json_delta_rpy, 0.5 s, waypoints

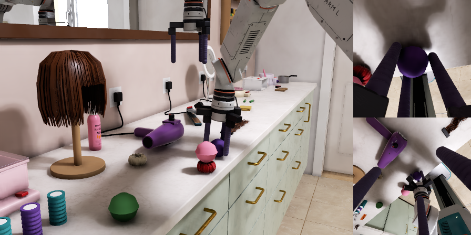R 681 -176 1151, 0 0 -100, 0 -100 0, 116. L 543 -74 886, 9 0 -100, 0 -100 0, 61. Camera 181 869 1211, 46 -86 -22, -88 -47 0

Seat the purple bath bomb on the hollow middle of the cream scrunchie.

{"right": {"position": {"x": 0.1, "y": 0.1, "z": 0.0}, "rotation": {"roll": -0.1, "pitch": -0.1, "yaw": 0.0}}, "left": {"position": {"x": -0.9, "y": -0.4, "z": 14.4}, "rotation": {"roll": -0.4, "pitch": -0.2, "yaw": 0.0}, "grip": 0.47}}
